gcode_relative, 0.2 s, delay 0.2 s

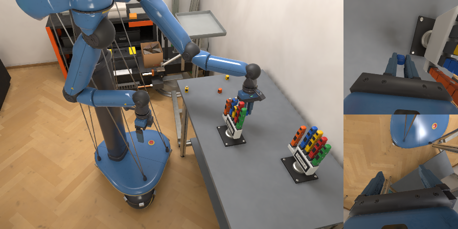R 210 -205 840, 0 0 -100, 0 100 0, 94. L 672 40 885, 10 -17 -98, -87 -49 -1, 22. Base. Camera 558 -914 1770, -20 67 -72, 96 29 1

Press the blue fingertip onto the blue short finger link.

T2 G91 G1 X-1.7 Y-1.3 Z8.3 A0.0 B0.0 C0.0 S0.4
